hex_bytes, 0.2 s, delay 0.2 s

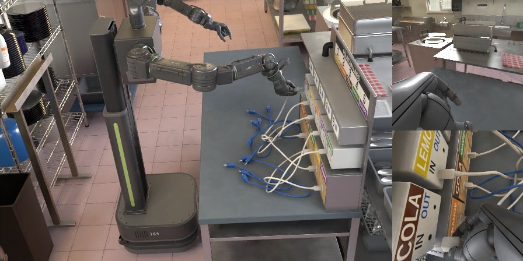R 338 982 1739, 73 47 50, -6 77 -64, 3, tips 8 29 104, 13 51 106, 6 38 53, -9 36 47, -18 35 43. L 81 950 2282, 41 76 -50, -78 0 -63, 17, tips 13 -19 104, 13 -60 105, 5 -37 62, -8 -34 56, -18 -33 50. Base. Camera 1178, -5 55 83, 100 9 0

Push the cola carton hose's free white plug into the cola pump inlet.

82980B81278C89A87BFFF800800800800800800800800800800800800800800800800800800800800800C99800800800800800800800800800800800800800800800800800800
